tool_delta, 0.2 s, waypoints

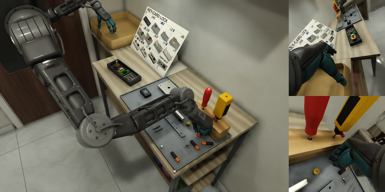R 243 737 513, 0 100 0, 94 0 -35, 9, tips 15 34 124, 24 57 125, 6 58 125, -10 40 59. L -263 630 1256, 1 100 -1, -84 1 55, 96, tips 15 12 123, 21 -106 124, 4 -106 125, -13 -107 122. Base. Camera 783, 0 71 71, 100 1 0

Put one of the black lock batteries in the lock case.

R500499483500500500491t501510497i499495498m499496498r500501497 L500500500 B500500500
